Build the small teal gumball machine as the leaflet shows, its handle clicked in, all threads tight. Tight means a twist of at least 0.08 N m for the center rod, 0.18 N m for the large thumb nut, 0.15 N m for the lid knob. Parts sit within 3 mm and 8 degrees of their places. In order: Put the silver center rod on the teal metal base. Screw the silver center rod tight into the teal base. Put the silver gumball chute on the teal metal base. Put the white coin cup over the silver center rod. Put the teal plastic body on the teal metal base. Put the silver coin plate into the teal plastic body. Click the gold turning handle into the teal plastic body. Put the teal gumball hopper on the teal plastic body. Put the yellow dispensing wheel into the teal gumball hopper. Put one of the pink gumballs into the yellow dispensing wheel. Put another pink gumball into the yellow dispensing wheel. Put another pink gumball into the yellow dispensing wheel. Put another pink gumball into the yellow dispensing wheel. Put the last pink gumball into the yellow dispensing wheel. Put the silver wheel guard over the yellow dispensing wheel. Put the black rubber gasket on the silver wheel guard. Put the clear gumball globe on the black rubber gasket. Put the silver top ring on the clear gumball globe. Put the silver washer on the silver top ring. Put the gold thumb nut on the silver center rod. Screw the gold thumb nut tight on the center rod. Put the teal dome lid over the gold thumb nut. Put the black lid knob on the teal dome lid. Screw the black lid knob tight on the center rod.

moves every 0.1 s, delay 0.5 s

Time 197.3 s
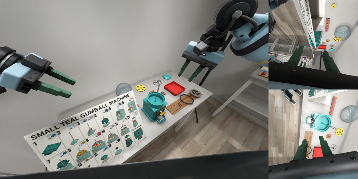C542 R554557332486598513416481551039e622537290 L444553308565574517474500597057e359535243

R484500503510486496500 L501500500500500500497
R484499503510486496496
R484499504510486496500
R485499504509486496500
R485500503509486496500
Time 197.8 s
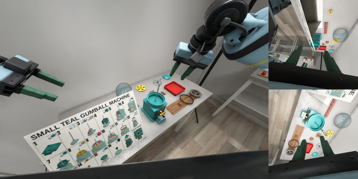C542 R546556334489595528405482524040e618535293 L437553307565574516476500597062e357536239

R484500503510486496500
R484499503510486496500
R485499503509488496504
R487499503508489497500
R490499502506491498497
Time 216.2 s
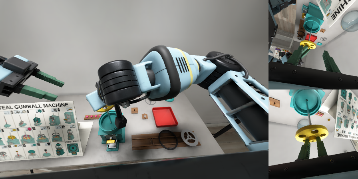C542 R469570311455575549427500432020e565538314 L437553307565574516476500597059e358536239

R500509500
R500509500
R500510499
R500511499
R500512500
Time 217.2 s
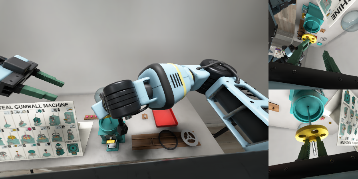C542 R469581311455575549427500432020e565545314 L437553307565574516476500597059e358536239

R500516500
R500515500
R500515501
R500516500
R500516500
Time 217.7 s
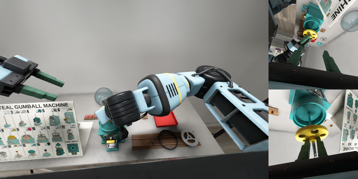C542 R469589311455575549427500432020e565551314 L437553307565574516476500597059e358536239

R500515500
R500514500
R500512500
R500508500
R500505500
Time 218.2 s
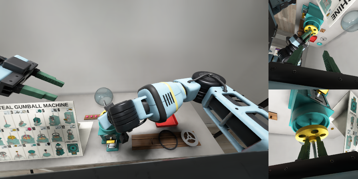C542 R469598312455575549427500432020e566556314 L437553307565574516476500597059e357536239

hold
hold
hold
R500500499
R500501499
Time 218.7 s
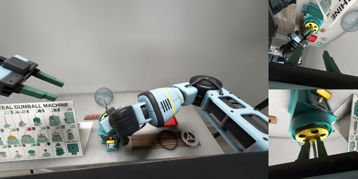C542 R469603312455575549427500432020e566559313 L437553307565574516476500597059e357536239

R500503500
R500504500
R500504500
R500505500
R500506500
R500505500
R500505500
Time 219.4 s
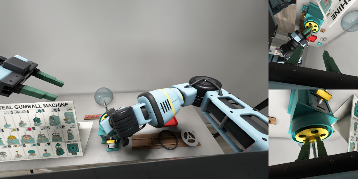C542 R469605311455575549427500432020e566560313 L437553307565574516476500597059e357536239

R500505500
R500505500
R500505500
R500505500
R500504500
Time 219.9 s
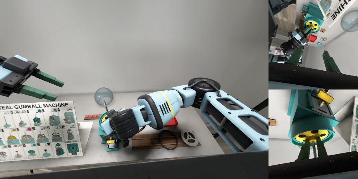C542 R469607311455575549427500432020e566562313 L437553307565574516476500597059e357536239

R500502500
R500501500
R500501500
hold
hold
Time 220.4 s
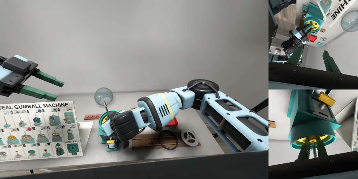C542 R469610311455575549427500432020e566563313 L437553307565574516476500597059e357536239

R500501500500500500514
R500501500500500500512
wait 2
R500498500
R501495499
R502490498
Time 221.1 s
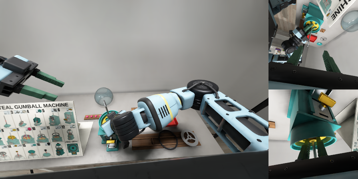C542 R469611311455574549427500432030e566564313 L437553307565574516476500597059e357536239

R503485498
R504481497
R506478497499501499500
R513478498498503499500
R520481500497504498500
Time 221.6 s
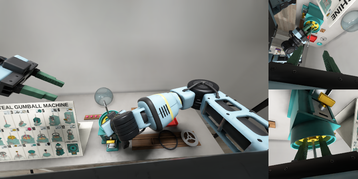C542 R470608311454574549427500432032e566562313 L437553307565574516476500597059e357536239

R529485502495506497500
R536488504493509496500
R541489505493510495500
R544490506492510494500
R544491507492511494503
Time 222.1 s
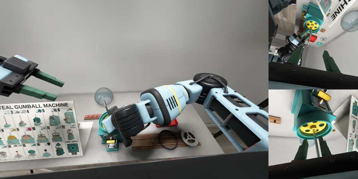C542 R475597310457576548425500434032e570555314 L437553307565574516476500597059e358536239

R543492507492511495500
R542493508491511495497
R540495509491511496500
R538498510490511497500
R534500511490511497500
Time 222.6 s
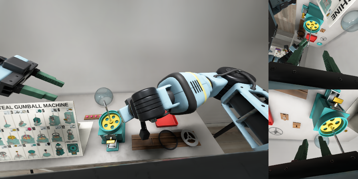C542 R500591313475587543413499451035e586549311 L437553307565574516476500597059e357536239

R532501512489511498497
R532502512489511499507
R532502512489511499500
R532502512489511498500
R531502512490511498500
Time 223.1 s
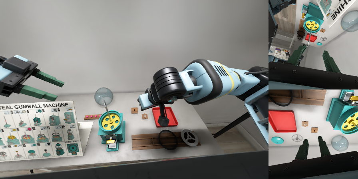C542 R519589317487594532405497469029e602546305 L437553307565574516476500597059e357536239

R531502513490511499500
R531502513489511499496
R531502512489511499500
R531502512490511499496
R530501512490511499500
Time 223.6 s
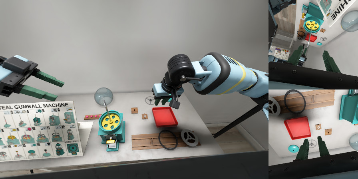C542 R536590324494599513401495490026e614548298 L437553307565574516476500597059e357536239

R527500511490510498500
R524501510491509498500
R518501508493507499500
R513501505496505500503
R507500502498502500500
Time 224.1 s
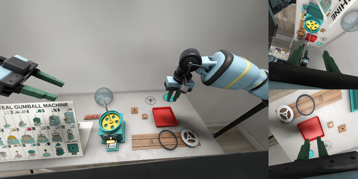C542 R553591331496600494401496512022e620549293 L437553307565574516476500597059e357536239

R503500501499501499497
hold
hold
hold
hold
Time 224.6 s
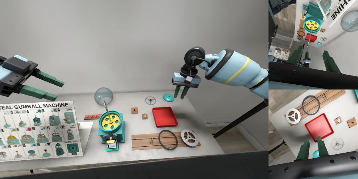C542 R562591334495598483403500523025e621549292 L437553307565574516476500597059e357536239

hold
B500502501
B502506505
B504511511
B505517517
B506523522
B508528527
